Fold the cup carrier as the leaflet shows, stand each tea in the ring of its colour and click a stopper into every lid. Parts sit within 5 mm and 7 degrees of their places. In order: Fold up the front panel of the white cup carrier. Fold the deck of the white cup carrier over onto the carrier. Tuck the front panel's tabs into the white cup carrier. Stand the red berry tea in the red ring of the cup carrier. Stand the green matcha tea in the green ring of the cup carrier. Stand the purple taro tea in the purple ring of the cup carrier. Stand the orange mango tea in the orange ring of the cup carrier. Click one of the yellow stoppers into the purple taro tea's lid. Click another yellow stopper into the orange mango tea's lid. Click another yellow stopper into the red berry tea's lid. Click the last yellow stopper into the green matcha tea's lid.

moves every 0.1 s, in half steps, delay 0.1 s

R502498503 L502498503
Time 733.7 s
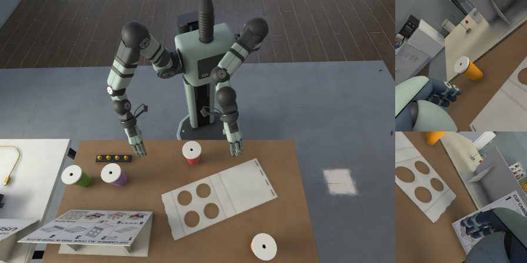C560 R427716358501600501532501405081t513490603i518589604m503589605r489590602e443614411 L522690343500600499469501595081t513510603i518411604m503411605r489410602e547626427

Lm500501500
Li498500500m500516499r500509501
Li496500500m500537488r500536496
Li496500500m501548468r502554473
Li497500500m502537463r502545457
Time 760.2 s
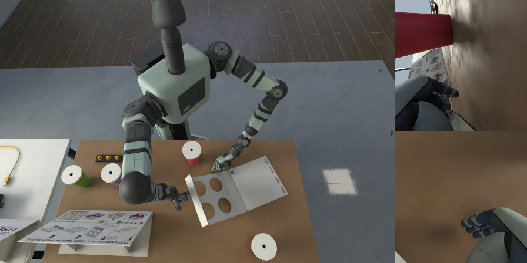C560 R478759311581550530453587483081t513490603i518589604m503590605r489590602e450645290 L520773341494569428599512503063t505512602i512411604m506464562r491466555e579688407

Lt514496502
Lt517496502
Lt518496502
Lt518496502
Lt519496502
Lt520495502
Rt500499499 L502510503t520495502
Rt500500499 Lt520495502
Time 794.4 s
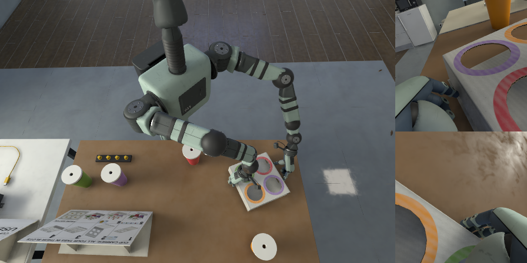C560 R542765326543590505410543490081t513489602i518588605m503590605r489590602e504655328 L591770339453587482465500594061t512511603i512411603m506464562r492466556e585680418

L491498496
L488498496
R495508499
L497498499i502500500
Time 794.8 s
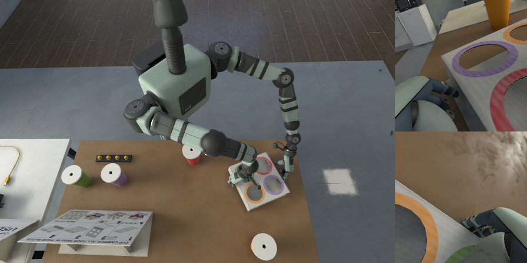C560 R542765326543590505410543490081t513490602i518588605m503590605r489590602e504655328 L590770338453586482465500594061t512511603i512411603m506464562r492466556e585680418

R493500500 L512498504
R493492500 L525498511
R492486498 L532496514i500500501
R492482498 L530494515i499500500
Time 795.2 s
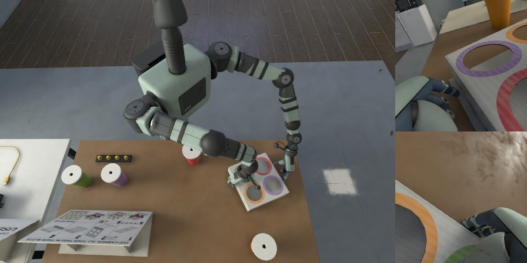C560 R541765326543590505410543490081t513491603i518588605m503590605r489590602e504655328 L592770339453586482465500594061t513511603i514411603m506464562r492466556e585680418

R493486500t500500501 L518496510
Rt499497500 Li499500500
L497498499
Rt499497500
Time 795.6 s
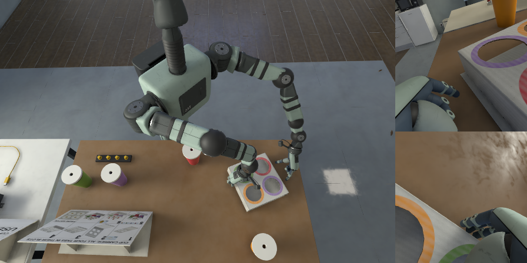C560 R540763326542591504410542490081t513492604i518588605m503590605r489590602e504653328 L597769341453586482465500594061t513511603i513411604m506464562r492466556e585681418

hold
hold
R496498500 L497498502
L495498503
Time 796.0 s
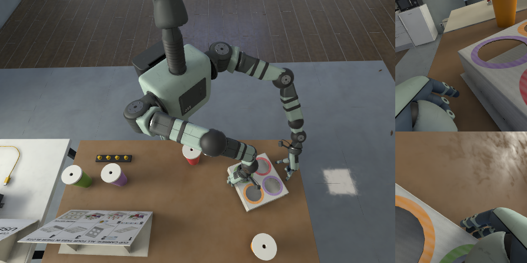C560 R540763326542591504410542490081t513489603i518588605m503590605r489590602e504653328 L597769341453586482465500594061t513511603i513411604m506464562r492466556e585681418

hold
R497500499
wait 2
Ri500503499
Rt500495498i500508496m500504498r500502499
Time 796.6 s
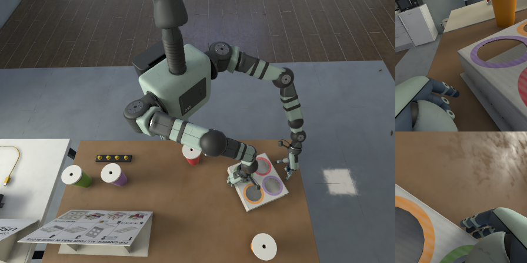C560 R540763326542591504410542490081t513489603i518588605m503590605r489590602e504653327 L597769341453586482465500594061t513511603i513411604m506464562r492466556e585681419

Rt498487494i500512494m500511494r500508496
Rt499483489i500517489m500517489r500512493
Rt500484488i500517487m500516488r500518487
Rm500511491
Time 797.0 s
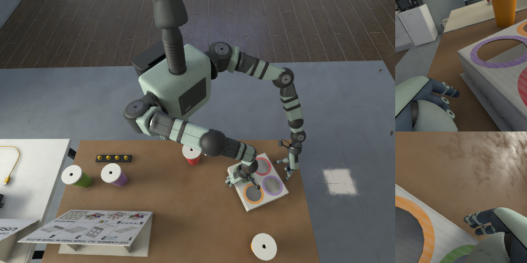C560 R540763326542591504410542490081t511475596i518600599m503603598r489599598e504653327 L597769341453586482465500594061t513511603i513411604m506464562r492466556e585681419

Rt501496495i500506494
Ri500503497r500504497
hold
R489478497 L505478516
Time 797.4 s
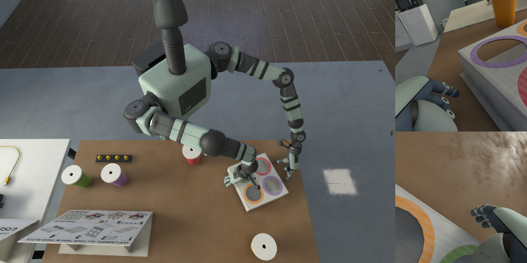C560 R540763326542591504410542490081t513469589i518610591m503610591r489610588e504653327 L597769341453586482465500594061t513511603i513411604m506464562r492466556e585681419

R474442492 L518446541e516460546
R464412487 L523422561498502497500e521442569
R460404487 L516416572494506494500e515438580
R462404483 L506420580488510491500e507446589
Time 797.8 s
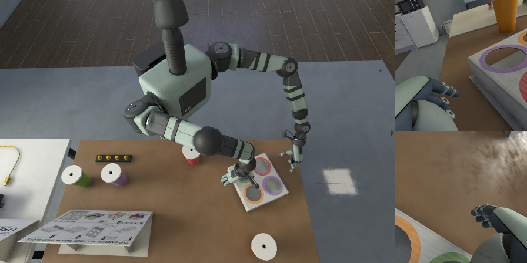C560 R535750324542591504410542490081t513469589i518610590m503611591r489611588e499643324 L601758350454587482466502594061t513511603i513411604m506464562r492466556e588673427

R464404479 L498426585479516485500e497456604
R467406480 L488432589473520479500
R467406480 L485432591472520477500
R472424484 L483430592472520477500
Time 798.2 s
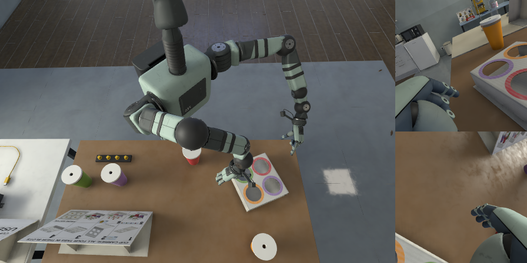C560 R529730320542591504410542489081t513469589i518610590m503611591r489611588e489626322 L601744368462589473478520595061t513511603i513411604m506464562r492466556e588663449

R484462493 L483432592472520477500
L484434594472520477500
L486436593473520479500
L485436591473520479500e423558593
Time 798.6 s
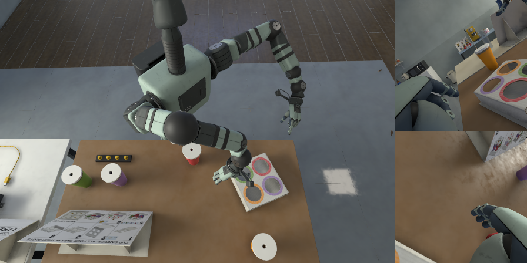C560 R526723318542591504410542489081t513469589i518610590m503611591r489611588e483619322 L598730387473587459496542591061t513511603i513411604m506464562r492466556e577662475

L483434592472522477500
L483434596472522477500
L485434595473520479500
R497498499 L489448574481516484500
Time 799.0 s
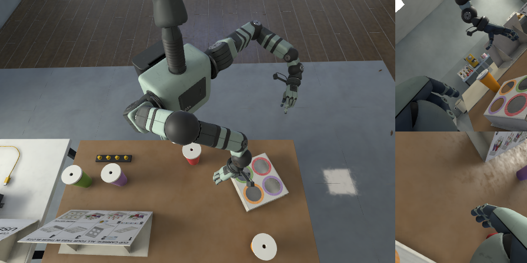C560 R526723318542591504410542489081t513469589i518610590m503611591r489611588e483619322 L595716405480581444517559579061t513511603i513411604m506464562r492466556e561674492

L493474539490508492500
L499492510
hold
hold
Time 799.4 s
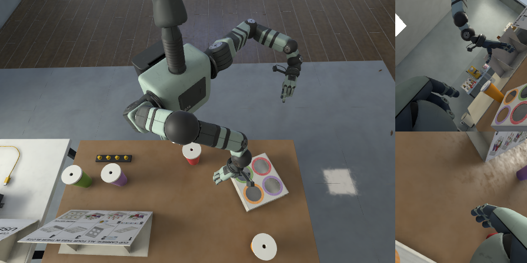C560 R526723318542591504410542489081t513469589i518610590m503611591r489611588e483619322 L595711412481578440524563574061t513511603i513411604m506464562r492466556e556675496

hold
hold
R498500504502498499500
R501506509505494497500
R505512516509488495500e502516487
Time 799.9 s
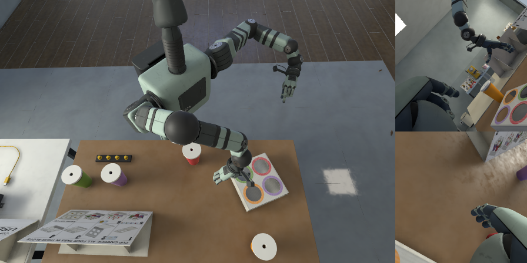C560 R526723319542591505410542489081t513469589i518610590m503611591r489611588e483619322 L595711412481578440524563574061t513511603i513411604m506464562r492466556e556674496

R510518524512482493500e503522482
R516522535515474491500e503526477
R521524543520468486500e503530475
R525528553523462484500e502538468
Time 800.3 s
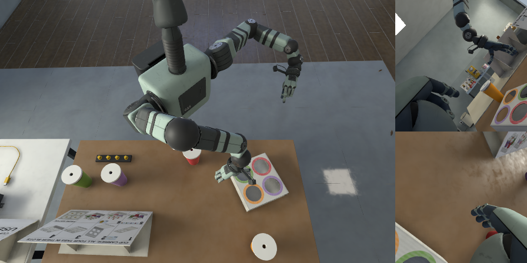C560 R529727324545588518414548482081t513469589i518610590m503611591r489611588e483622318 L595711412481578440524563574061t513511603i513411604m506464562r492466556e556674496

R527528561524458478500e500544465
R530524566527456472500e496550463
R532520569529454466500e492556460
R535514570527454463500e492562460
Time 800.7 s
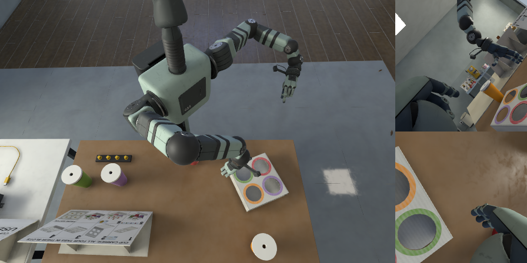C560 R535731335548577542427562470081t513469589i518610590m503611591r489611588e483631311 L595711412481578440524563574061t513511603i513411604m506464562r492466556e556674496

R537508569525454457500e490572460
R539500565521456450500e481576457
R538494556518460445500e475582459
R538486545513464441500e471582464
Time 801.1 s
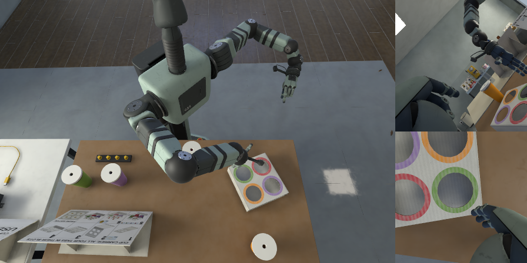C560 R544733352548549573466587464081t513469589i518610590m503611591r489611588e480645303 L595711412481578440524563574061t513511603i513411604m506464562r492466556e556674496

R538484528507470438500e467584468
R537482511499478436500e460586473
R534484491490486436500e453592477
R530484477483492438500e446590481
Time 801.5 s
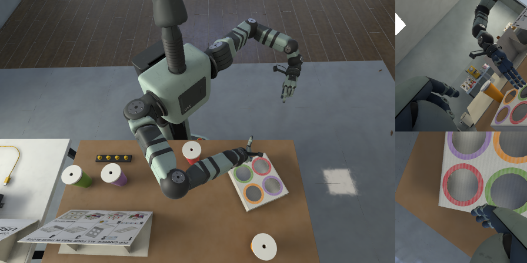C560 R553729359546524585514593466081t513469589i518610590m503611591r489611588e473662296 L595711412481578440524563574061t513511603i513411604m506464562r492466556e556674496

R533468469481500434500e443584487
R536442467480508428500e443580495
R534418456478520425500e443572499
R524408434476532428500e441566503
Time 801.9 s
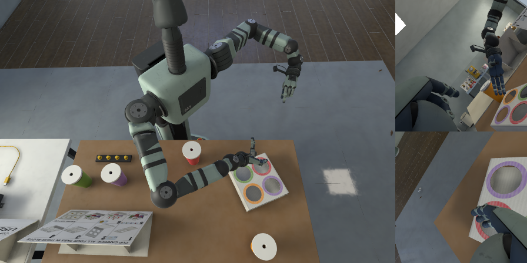C560 R561721352555512583554571454081t513469589i518610590m503611591r489611588e461680293 L595711412481578440524563574061t513511603i513411604m506464562r492466556e556674496

R508412409473544439500e439562507
R489426388469552453500e437558512
R469442374469558465500e438552514
R451458368470562478500e439544516
